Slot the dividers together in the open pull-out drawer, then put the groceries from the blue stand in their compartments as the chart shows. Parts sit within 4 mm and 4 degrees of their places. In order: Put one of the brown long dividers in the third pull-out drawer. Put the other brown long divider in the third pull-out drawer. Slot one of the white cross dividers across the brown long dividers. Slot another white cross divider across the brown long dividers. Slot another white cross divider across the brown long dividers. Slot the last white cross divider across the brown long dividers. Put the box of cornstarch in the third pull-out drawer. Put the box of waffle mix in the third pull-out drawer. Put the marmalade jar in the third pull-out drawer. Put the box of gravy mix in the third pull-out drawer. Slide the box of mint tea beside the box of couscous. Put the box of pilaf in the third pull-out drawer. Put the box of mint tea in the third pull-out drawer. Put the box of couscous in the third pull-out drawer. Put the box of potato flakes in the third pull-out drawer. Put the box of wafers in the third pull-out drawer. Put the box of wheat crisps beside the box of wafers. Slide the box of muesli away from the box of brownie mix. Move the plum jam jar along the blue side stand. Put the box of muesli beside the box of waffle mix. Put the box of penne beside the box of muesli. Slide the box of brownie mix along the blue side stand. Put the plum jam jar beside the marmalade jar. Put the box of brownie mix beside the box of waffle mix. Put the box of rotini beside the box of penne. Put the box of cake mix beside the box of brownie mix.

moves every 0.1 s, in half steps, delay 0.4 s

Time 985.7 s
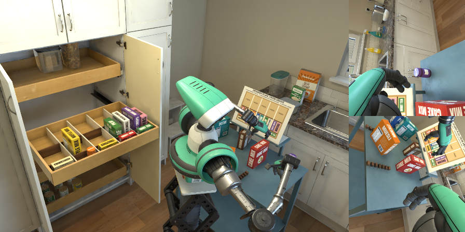C530 R647754531520598501497499600062t515509624i523585626m506585626r490540566l479539559e596733443 L647755632511587549403500523068t515495624i524412626m507412626r490460566l479461560e560699678

B517470432
B517471432
B515474437
B513479449
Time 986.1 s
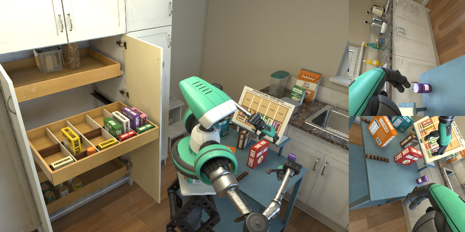C530 R648753512520598498511500599062t515509624i523585626m506585626r490540566l479539559e587733430 L662755612518587546407500536068t515495624i524412626m507412626r490460566l479461560e582699668

B509485464
B505493482
hold
hold
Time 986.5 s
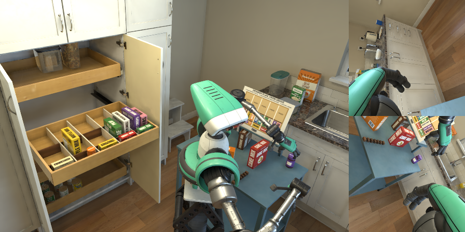C530 R647754483519598495528500596062t515509624i523585626m506585626r490540566l479539559e572733414 L679755580526587543414500552068t515495624i524412626m507412626r490460566l479461560e609699649

hold
hold
hold
L514512522500496500500t500502500i500497500m500497500
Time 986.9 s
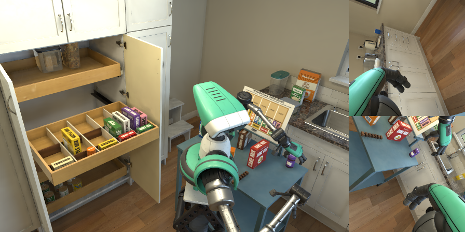C530 R647754478519598494531500595062t515509624i523585626m506585626r490540566l479539559e569733412 L681755574527587542416500554068t515495624i524412626m507412626r490460566l479461560e614699645

L526524551500494500500
L537538579500490500500t500502500
L544542592500490500500
L547546596500488500500
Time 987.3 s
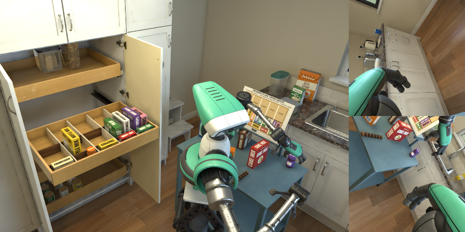C530 R647754479519598494531500595062t515509624i523585626m506585626r490540566l479539559e569733412 L681755574527587542416500554069t515495624i524412626m507412626r490460566l479461560e614699646

L547544594500488500500e478512514
L548544592500488498500
L548544592500488498500
L547546594500488500500
